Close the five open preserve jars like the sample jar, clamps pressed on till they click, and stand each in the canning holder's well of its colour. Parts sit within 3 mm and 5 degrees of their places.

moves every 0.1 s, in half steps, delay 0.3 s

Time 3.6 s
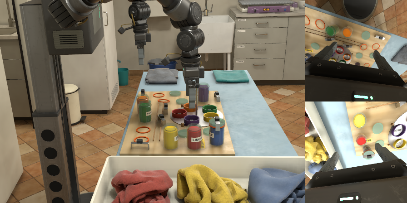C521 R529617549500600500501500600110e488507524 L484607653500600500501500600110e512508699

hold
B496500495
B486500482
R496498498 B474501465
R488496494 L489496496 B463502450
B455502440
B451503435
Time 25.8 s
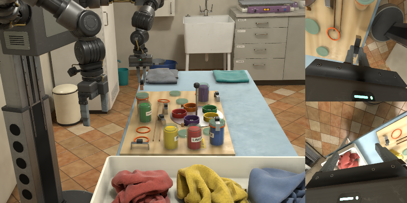C521 R451617519500600500535500594110e404507510 L482637671500600500400500505015e501542725

L504476402499504498500
L502496419
L500510446
L500520472
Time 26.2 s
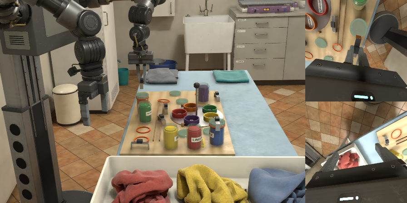C521 R451617519500600500535500594110e404507510 L483629650500600500400500507015e502536704

L501518489
hold
hold
hold
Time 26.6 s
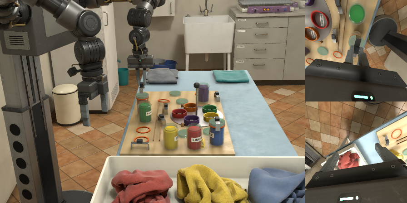C521 R451617519500600500535500594110e404507510 L483631640500600500400500508015e501538693

L498506501
L497514502e500504497
L498522504
L500524503
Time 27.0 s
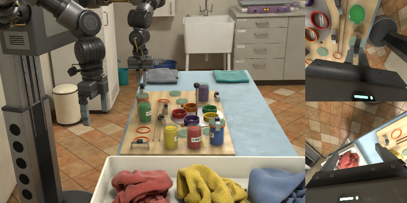C521 R451617519500600500535500594110e404507510 L483632640500600500400500508015e501539693

L500528500
L500526500
L498524501
L500518500
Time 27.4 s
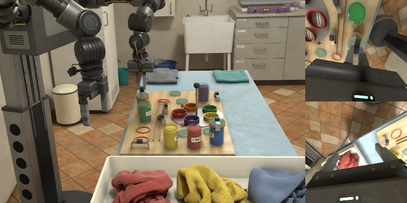C521 R451617519500600500535500594110e404507510 L483636640500600500400500508015e501541692

L500514500
L497512500
hold
hold
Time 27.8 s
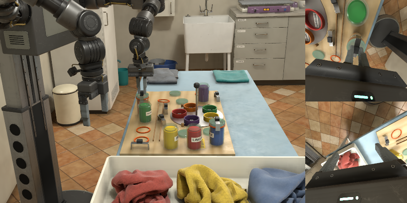C521 R451617519500600500535500594110e404507510 L483641640500600500400500508015e500544692

hold
L496500501
L498484501
L507460502
L524438501
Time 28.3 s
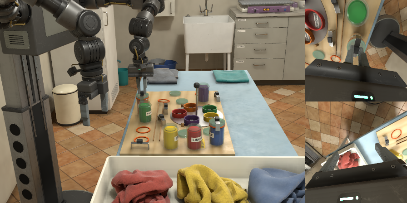C521 R450617519500600500535500594110e404507510 L483641640501600500400501508015e500545692

L553438506
L582448506
L604466509
L616480510
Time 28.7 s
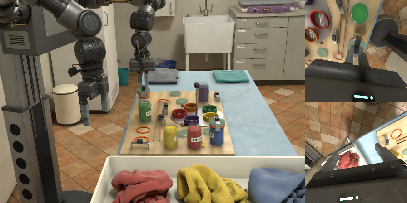C521 R451617519500600500535500594110e404507510 L486633640500600500400500508015e501540693

L618490510
L617494509
L614500508
L608506511
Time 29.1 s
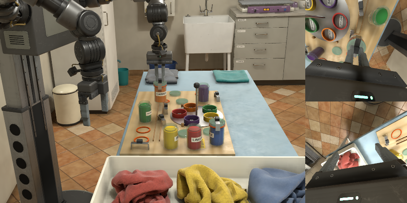C521 R451617519500600500535500594110e404507510 L507627642499600500400499508015e501534698

L593512510
L575518507
L547520504
L522518503
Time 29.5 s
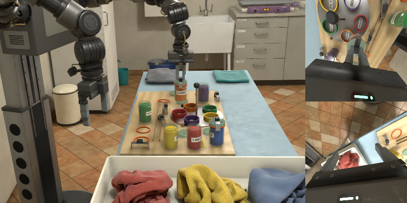C521 R451617519500600500535500594110e404507510 L530628644499600500400499508015e501535694

L506510501
hold
hold
hold
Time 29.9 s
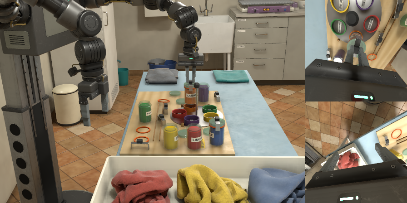C521 R451617519500600500535500594110e404507510 L538632645500600500400500508015e499539688

hold
L501504502
L501510502500498500500
L500518503
L498522501
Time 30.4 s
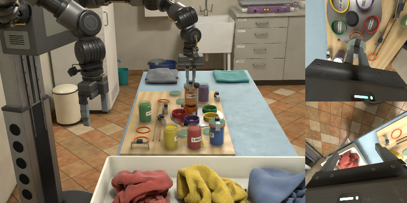C521 R451617519500600500535500594110e404507510 L538632645500600500400500508015e499539687

L500524500
L501522502
L500516500
L500510500502500499514
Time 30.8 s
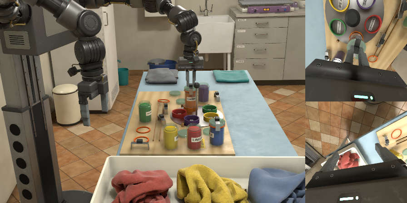C521 R451617519500600500535500594110e404507510 L539637645500600500400500507015e499542687

hold
hold
hold
L500500500500500500540
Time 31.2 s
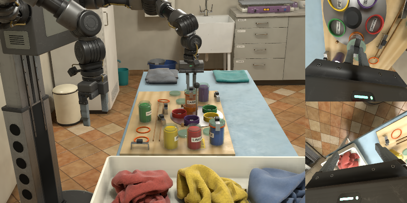C521 R451617519500600500535500594110e404507510 L539640645500600500400500507015e499545685

L500490500500500500540
L498478501500502500529
L492466506500504500500
L484462515500506500500
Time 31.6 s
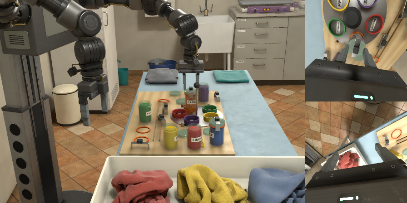C521 R451617519500600500535500594110e404507510 L539640645500600500400500507050e499545685

L468476533498508501500
L453498550498510501500
L438522567501512502500e513494590
L432534572500514503500e508504591
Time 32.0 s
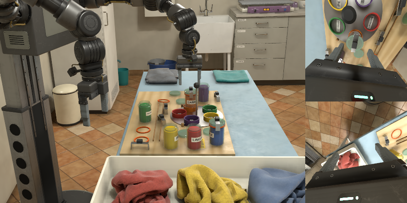C521 R450617519500600500535500594110e404507510 L537633647501600500400501510072e500540689

L428546570494516505500e505514596
L428552567488516507500
L432560562483514508500
L440562556483514508500
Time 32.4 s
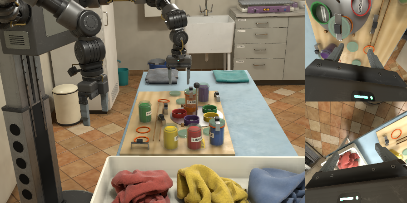C521 R451617519500600500535500594110e404507510 L525638660500600500402500519072e502538706

L455562543485512507500
L468556528489510506500
L481542515494506502500
L491528505498504501500
